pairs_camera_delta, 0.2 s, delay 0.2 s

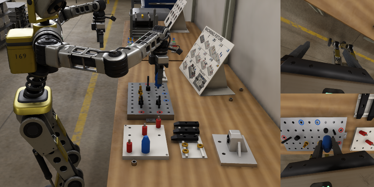R 81 -61 1456, -2 91 40, 24 40 -89, 29. L -230 -291 1883, -2 91 41, 24 40 -88, 110. Base. Camera 690, 2 -91 -41

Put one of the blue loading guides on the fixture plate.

R: position x=+31 y=-29 z=+89 rotation rx=+0.2 ry=+0.1 rz=-0.3 grip=-29 | L: position x=+0 y=+0 z=+0
